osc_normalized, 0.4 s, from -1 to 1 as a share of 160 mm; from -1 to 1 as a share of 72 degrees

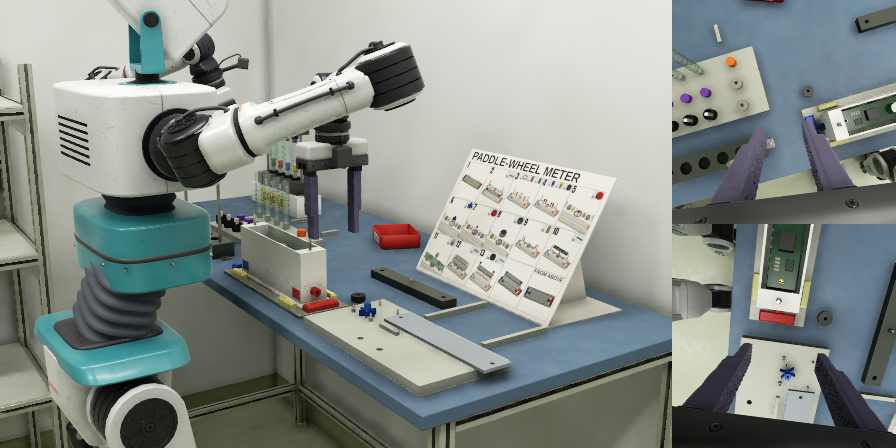R 362 -141 169, 0 -1 -100, 100 -4 0, 76. L 373 262 249, 33 -6 -94, -18 -98 0, 44. Base. Camera -457 -1385 550, 54 81 -24, 83 -55 -1

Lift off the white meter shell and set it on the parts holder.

[-0.029, 0.595, 0.012, 0.000, 0.000, 0.000, -0.19, 0.000, 0.000, 0.000, 0.000, 0.000, 0.000, 0.32, 0.000, 0.000, 0.000]
